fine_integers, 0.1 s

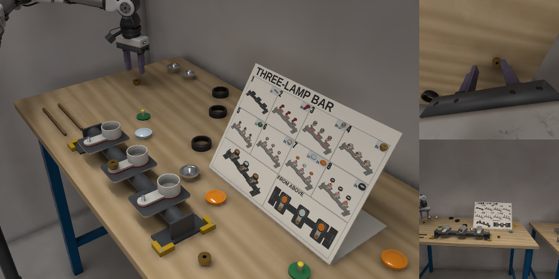R 721 66 76, 0 -1 -100, -34 94 -1, 50. Base. Camera 67 -1261 711, 50 68 -54, 80 -60 -1
72065,6627,7610,5396,-30893,125,4977,0,0,0

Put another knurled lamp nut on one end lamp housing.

73103,8145,5705,6261,-30730,144,4977,8,-20,0
